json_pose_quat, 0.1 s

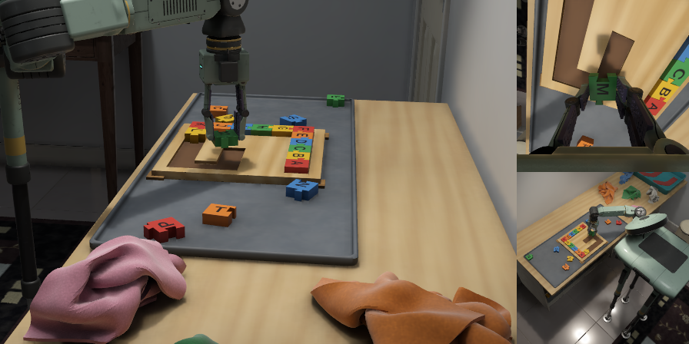R 603 -49 87, 1 -1 -100, 93 36 1, 42. Base. Camera 826 -1458 517, -11 93 -34, 99 12 1
{"arm": {"position": [0.603, -0.049, 0.087], "rotation": [0.006, 0.566, 0.825, -0.001], "gripper": 0.042}, "base": [0.000, 0.000, 0.000]}

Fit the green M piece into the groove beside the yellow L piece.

{"arm": {"position": [0.561, 0.007, 0.083], "rotation": [0.001, 0.637, 0.771, 0.000], "gripper": 0.033}}
